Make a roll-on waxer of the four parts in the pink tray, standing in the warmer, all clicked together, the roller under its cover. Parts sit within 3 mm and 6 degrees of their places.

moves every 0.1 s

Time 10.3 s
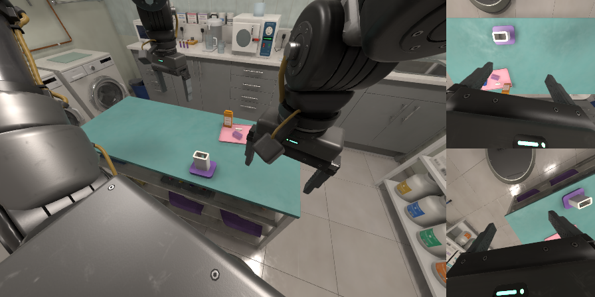C548 R532570291500600500416500554110e589496268 L464570373500600500416500554110e419489328 E532548

hold
E509496
E533486
E568471
E602456
E627446
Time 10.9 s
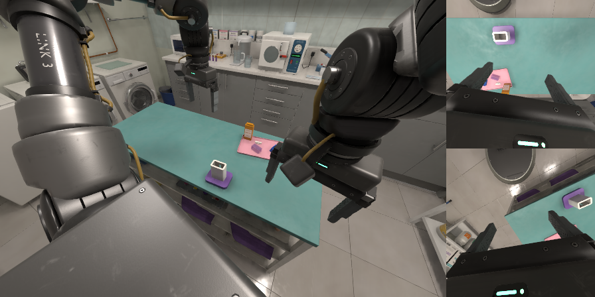C542 R544571284500600500429500570110e595498248 L495571378500600500429500570110e442491343 E544542

E637441
E630444
E608454
E573469
hold
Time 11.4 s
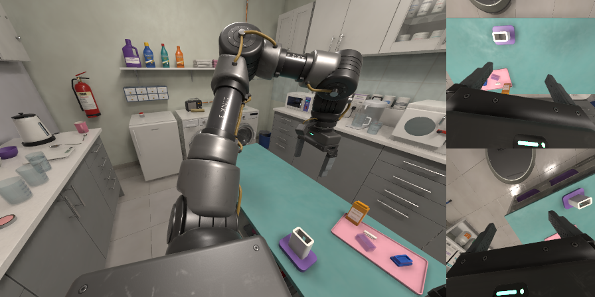C528 R567577252500600500479500598110e590503194 L578577357500600500479500598110e515496358 E578528

hold
hold
hold
hold
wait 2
B500500503
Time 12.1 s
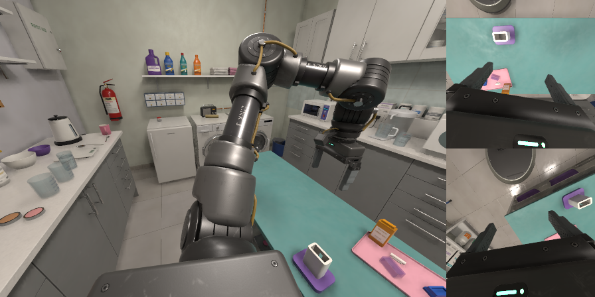C526 R569577246500600500488500599110e587504187 L590577350500600500488500599110e527497356 E583526

B501500509
B503500519
B504500528
B505500537
L499500502 B506500545
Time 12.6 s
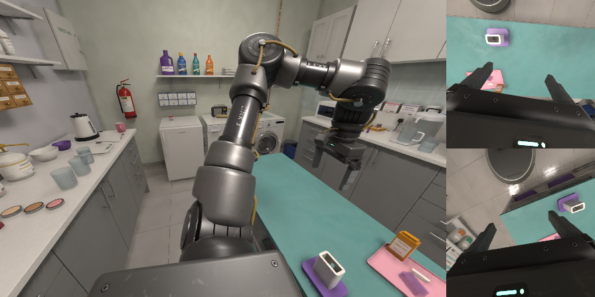C526 R569577246500600500488500599110e586504185 L589577350500600500488500599110e528497356 E583526

B508500554
R499500501 B509500561
L499500500 B510501568
B510501573
B511501577
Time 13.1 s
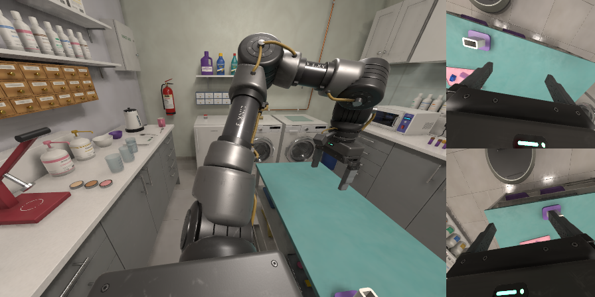C526 R569578246500600500488500599110e585504184 L589577350500600500488500599110e529497355 E583526

B511501581
L499500500 B512501585
B512501587
B513501586
B513501588
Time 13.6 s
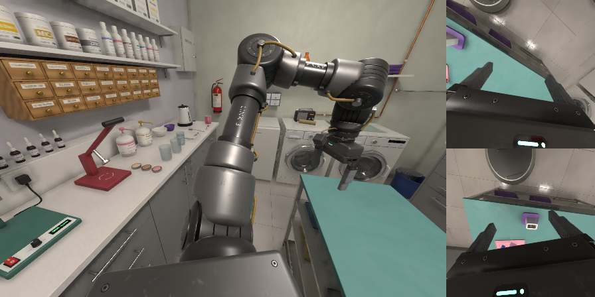C526 R569577246500600500488500599110e585504184 L589578351500600500488500599110e529497355 E583526

B512501587
B511501585
B511501582
B511501578
B511501573
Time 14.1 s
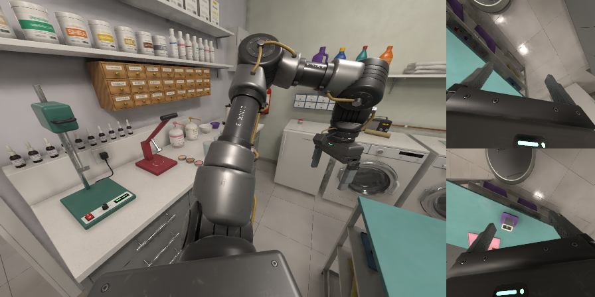C526 R569577246500600500488500599110e585504184 L589578350500600500488500599110e529497355 E583526

B510501567
B509501561
L500499499 B507501554
B507501547
L500499499 B505500538
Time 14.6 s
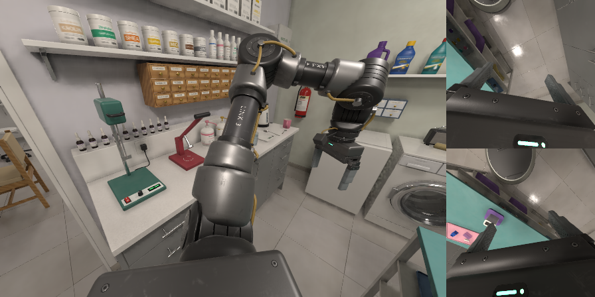C526 R569577246500600500488500599110e586504185 L589577350500600500488500599110e528497356 E583526

B504500529
L501500498 B503500520
R500500498 B502500512
L501500498
hold
